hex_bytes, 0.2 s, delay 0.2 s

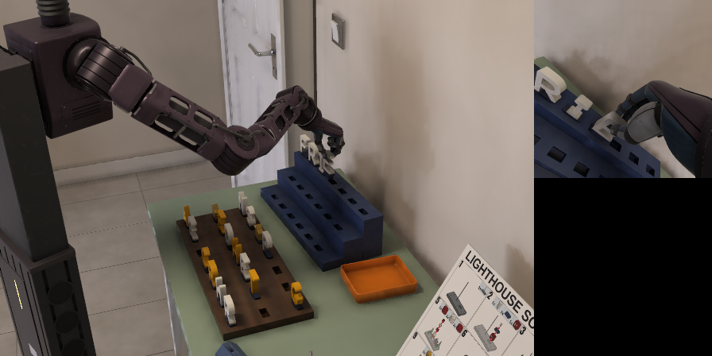R 123 858 1666, 4 100 2, 92 -5 38, 8, tips 12 28 104, 19 49 105, 5 48 105, -8 36 48, -18 35 43. Base. Camera 1063, -2 48 87, 100 4 0

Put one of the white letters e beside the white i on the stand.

805810833800800800FFF800800800800800800800800800800800800800800800800800800
